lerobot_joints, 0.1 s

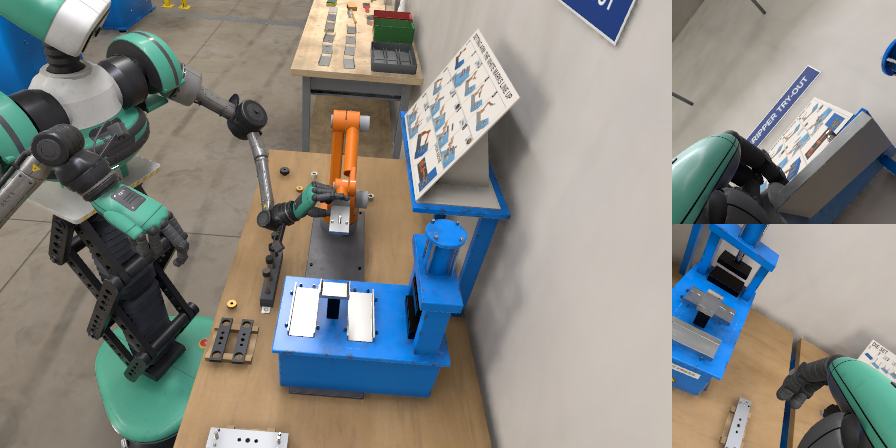R joints 54 55 -23 120 64 -99 30, 448 -241 459, 1 0 -100, 98 20 1, 66, tips 15 6 125, 23 87 126, 6 87 125, -10 40 66, -21 39 59. L joints 45 40 -85 83 -73 -91 110, 574 253 285, 87 49 -2, -11 17 -98, 25, tips 17 -18 124, 17 -68 126, 6 -47 62, -10 -43 56, -22 -42 51. Torso joints 400. Base. Camera 939 -616 1005, -31 70 -64, 89 45 6
{"right_j1.pos": 53.7, "right_j2.pos": 54.7, "right_j3.pos": -22.7, "right_j4.pos": 119.6, "right_j5.pos": 64.2, "right_j6.pos": -99.1, "right_j7.pos": 29.6, "right_grip.pos": 68, "right_thumb_x.pos": 15.2, "right_thumb_y.pos": 6.4, "right_thumb_z.pos": 124.5, "right_index_x.pos": 23.3, "right_index_y.pos": 86.9, "right_index_z.pos": 125.8, "right_middle_x.pos": 6.3, "right_middle_y.pos": 87.1, "right_middle_z.pos": 125.4, "right_ring_x.pos": -10.1, "right_ring_y.pos": 39.8, "right_ring_z.pos": 66.1, "right_little_x.pos": -21.4, "right_little_y.pos": 38.7, "right_little_z.pos": 59.4, "left_j1.pos": 45.5, "left_j2.pos": 40.5, "left_j3.pos": -85.5, "left_j4.pos": 82.6, "left_j5.pos": -72.9, "left_j6.pos": -91.0, "left_j7.pos": 109.6, "left_grip.pos": 26, "left_thumb_x.pos": 16.6, "left_thumb_y.pos": -18.4, "left_thumb_z.pos": 124.5, "left_index_x.pos": 17.0, "left_index_y.pos": -68.4, "left_index_z.pos": 125.7, "left_middle_x.pos": 6.4, "left_middle_y.pos": -47.4, "left_middle_z.pos": 62.3, "left_ring_x.pos": -9.9, "left_ring_y.pos": -43.2, "left_ring_z.pos": 55.6, "left_little_x.pos": -22.0, "left_little_y.pos": -42.1, "left_little_z.pos": 50.6, "t1.pos": 400.3, "forward.pos": 0.0, "left.pos": 0.0, "turn_left.pos": 0.0}

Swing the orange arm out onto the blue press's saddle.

{"right_j1.pos": 54.4, "right_j2.pos": 54.0, "right_j3.pos": -23.4, "right_j4.pos": 118.9, "right_j5.pos": 63.7, "right_j6.pos": -99.3, "right_j7.pos": 29.4, "right_grip.pos": 68, "right_thumb_x.pos": 15.1, "right_thumb_y.pos": 6.3, "right_thumb_z.pos": 124.6, "right_index_x.pos": 23.4, "right_index_y.pos": 87.7, "right_index_z.pos": 125.8, "right_middle_x.pos": 6.3, "right_middle_y.pos": 86.9, "right_middle_z.pos": 125.3, "right_ring_x.pos": -10.3, "right_ring_y.pos": 40.1, "right_ring_z.pos": 65.5, "right_little_x.pos": -20.8, "right_little_y.pos": 38.6, "right_little_z.pos": 59.2, "left_j1.pos": 44.9, "left_j2.pos": 39.3, "left_j3.pos": -85.2, "left_j4.pos": 80.4, "left_j5.pos": -72.7, "left_j6.pos": -91.4, "left_j7.pos": 111.8, "left_grip.pos": 12, "left_thumb_x.pos": 16.6, "left_thumb_y.pos": -17.4, "left_thumb_z.pos": 124.5, "left_index_x.pos": 19.0, "left_index_y.pos": -68.4, "left_index_z.pos": 125.7, "left_middle_x.pos": 6.4, "left_middle_y.pos": -47.2, "left_middle_z.pos": 63.2, "left_ring_x.pos": -10.0, "left_ring_y.pos": -43.4, "left_ring_z.pos": 55.5, "left_little_x.pos": -21.6, "left_little_y.pos": -42.1, "left_little_z.pos": 50.5, "t1.pos": 399.8, "forward.pos": 0.1, "left.pos": 0.0, "turn_left.pos": 0.0}
